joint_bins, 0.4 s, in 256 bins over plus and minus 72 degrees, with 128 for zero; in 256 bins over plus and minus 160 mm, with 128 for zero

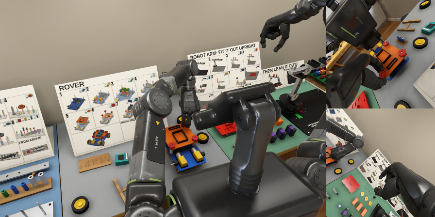R joints 140 56 -75 76 103 -105 4, 461 -351 409, 0 0 -100, 91 42 0, 17, tips 15 24 124, 15 69 126, 6 44 74, -10 40 66, -21 40 59. L joints 117 -15 -120 38 150 -115 -143, 483 -49 102, 0 0 -100, 98 -21 0, 23, tips 15 -27 125, 24 -65 125, 6 -64 126, -10 -43 56, -22 -42 51. Torso joints 180. Base. Camera -156 249 758, 73 -23 -64, -30 -95 0

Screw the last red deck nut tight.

128 128 128 128 128 128 128 48 128 128 128 128 128 128 128 128 128 128 128 128 128 128 128 128 128 128 128 128 128 128 97 128 132 128 128 124 128 128 121 128 129 129 134 128 129 133 128 128 128 128
